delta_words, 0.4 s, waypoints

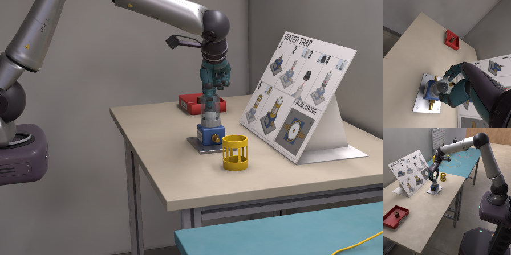R 34 373 1628, 0 100 0, 4 0 100, 41, tips 15 19 124, 25 74 125, 6 75 125, -10 42 56, -22 42 51. Base. Camera 494, -1 26 96, 100 3 0

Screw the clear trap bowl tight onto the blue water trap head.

R right 0 cw 30 close 15t505537487i497480495m500481494r500500500l501499501 B500500500
